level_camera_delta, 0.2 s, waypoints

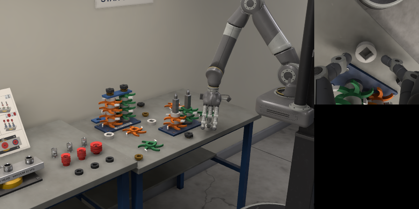R 291 855 2022, -7 100 -2, -15 -3 -99, 65, tips 0 -45 176, 30 125 157, 0 43 178, -30 117 164. Base. Camera 903, 0 35 94, 100 -1 0

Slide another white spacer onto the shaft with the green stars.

R500520500500500501489t500506500i500499500m500493500r500508493 B499500500
